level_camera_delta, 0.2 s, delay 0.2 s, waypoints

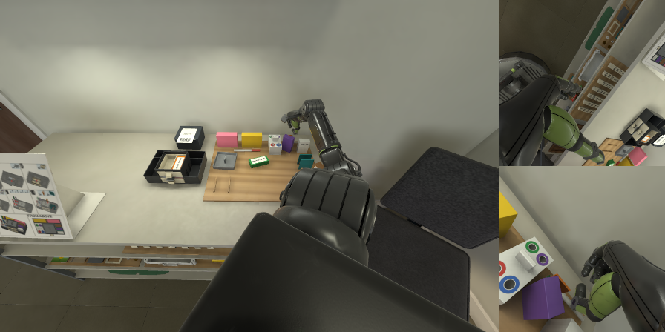R 210 520 726, 11 98 14, -29 -10 95, 4, tips 17 32 105, 18 60 106, 6 43 73, -10 40 65, -21 39 59. L -446 414 -27, 25 24 94, 24 -95 18, 96, tips 15 12 123, 21 -106 124, 4 -106 125, -13 -107 122, -28 -104 102. Base. Head -58 47. Camera 621, 0 73 68, 100 0 0

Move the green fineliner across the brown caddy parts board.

R528523516489533513506t500496501i499505502m500500502r500500501l501500501 L501500500 B500500500 E502500
